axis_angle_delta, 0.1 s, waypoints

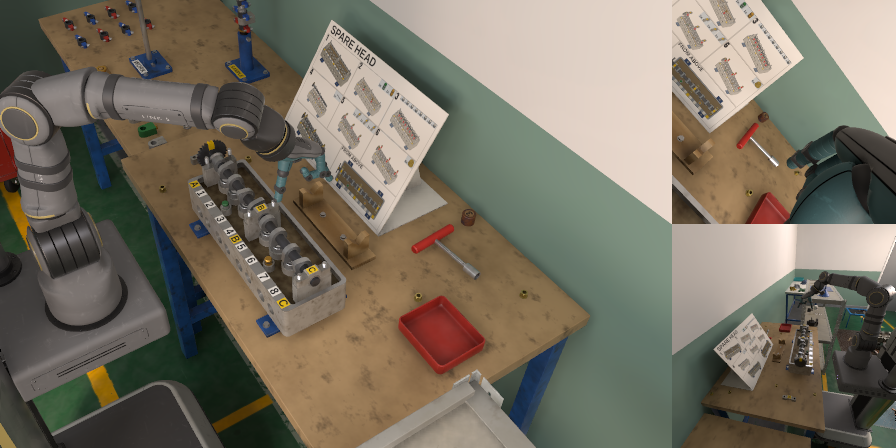R 417 -200 315, -2 -8 -100, 100 -1 -2, 59, tips 13 -10 104, 13 88 104, 5 36 62. Base. Camera -20 -934 1101, 39 58 -72, 84 -55 2

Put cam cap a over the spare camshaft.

position: 1.1 3.2 -0.6; rotation: 0.80 0.57 -0.17 2.9; gripper: 6.0; thumb: 0.0 0.0 0.0; index: 0.0 0.0 0.0; middle: 0.0 0.1 -0.1
base: 0.0 0.1 0.0
